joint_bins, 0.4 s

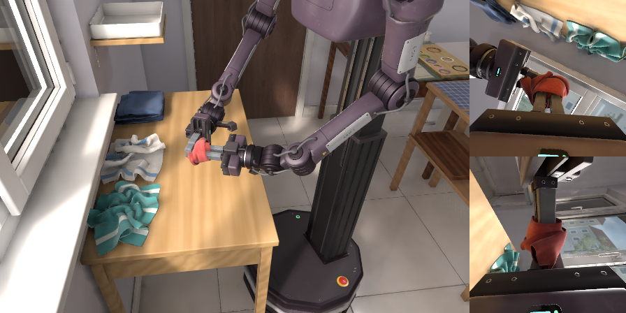R joints 3 27 -47 71 -4 39 -72, 461 -23 951, 60 80 1, 0 -1 100, 10. L joints -21 -9 0 78 -40 16 172, 428 -12 949, 80 -60 -8, 54 77 -33, 7. Torso joints 944. Base. Camera 633 753 1577, -29 -72 -64, -93 37 0

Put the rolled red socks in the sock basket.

128 128 128 128 128 128 128 13 123 130 130 133 125 127 131 23 128 128 128 128
